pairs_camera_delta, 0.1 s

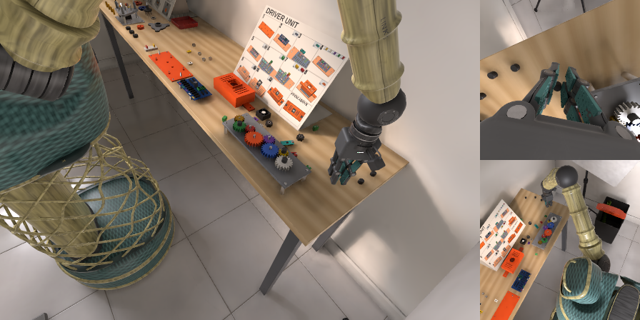R 272 38 664, -7 66 75, -100 -6 -3, 15. Base. Camera 568, 7 -65 -75

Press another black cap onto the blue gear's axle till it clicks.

position x=-46 y=-30 z=-12 rotation rx=-0.1 ry=-0.3 rz=+0.2 grip=-15 | base forward=+0 left=+0 turn_left=+0.0
